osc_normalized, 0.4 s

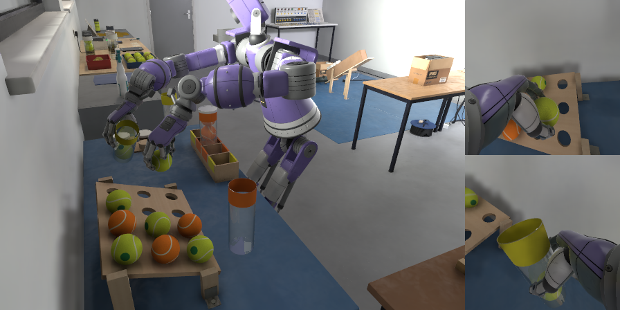R 642 102 185, -3 16 -99, 99 16 0, 68, tips 15 5 124, 24 88 125, 6 88 126, -10 43 56. L 565 354 221, 6 -16 -98, -86 -50 3, 59, tips 15 -10 124, 24 -83 125, 6 -84 125, -10 -42 57. Base. Camera 699 1194 668, -35 -81 -46, -92 39 0

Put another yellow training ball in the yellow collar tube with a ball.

[0.000, 0.000, 0.000, 0.000, 0.000, 0.000, -0.09, 0.007, 0.042, -0.015, 0.000, -0.016, -0.005, 0.001, -0.019, -0.006, 0.000, 0.000, 0.000, 0.184, -0.444, 0.288, -0.247, -0.114, -0.285, 0.13, 0.005, -0.067, -0.014, -0.001, 0.040, -0.005, 0.000, 0.039, -0.011, 0.000, -0.007, -0.001, 0.000, 0.000, 0.000]
